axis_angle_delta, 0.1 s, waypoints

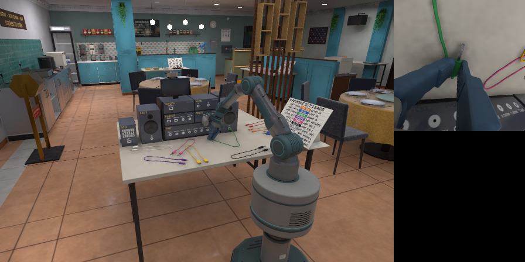R 625 252 816, -2 38 -92, -21 90 38, 11. Base. Camera -973 705 1511, 91 -20 -36, -22 -98 -1

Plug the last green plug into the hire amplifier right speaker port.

position: 0.0 0.0 -0.2; rotation: -0.94 0.17 0.29 0.3; gripper: 1.6
